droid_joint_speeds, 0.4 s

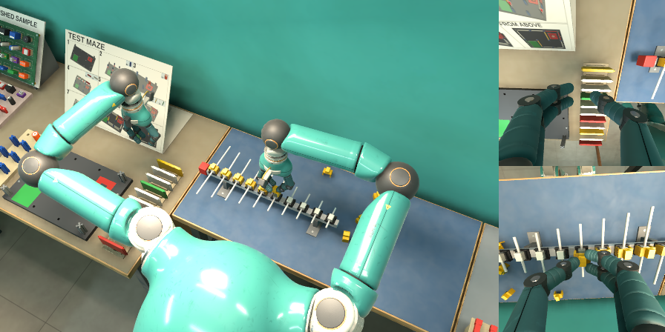R joints 135 38 -75 103 109 -91 6, 402 52 127, -1 1 -100, 1 100 1, 7, tips 0 -12 145, 12 12 146, -12 12 146. L joints 131 121 -81 114 -70 104 -68, 368 457 168, 0 0 -100, -3 -100 0, 24, tips 0 21 146, 12 -20 147, -12 -20 147. Torso joints 337. Base. Camera -244 -263 1262, 49 30 -82, 45 -89 -5

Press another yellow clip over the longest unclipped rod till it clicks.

[-0.02, 0.00, -0.01, -0.03, -0.03, 0.00, -0.07, 1.00, 0.000, 0.000, 0.000, 0.000, 0.000, 0.000, 0.000, 0.000, 0.000, 0.00, 0.00, 0.00, 0.00, 0.00, 0.00, 0.00, 0.81, 0.000, 0.000, 0.000, 0.000, 0.000, 0.000, 0.000, 0.000, 0.000, 0.000, 0.000, 0.000, 0.000]
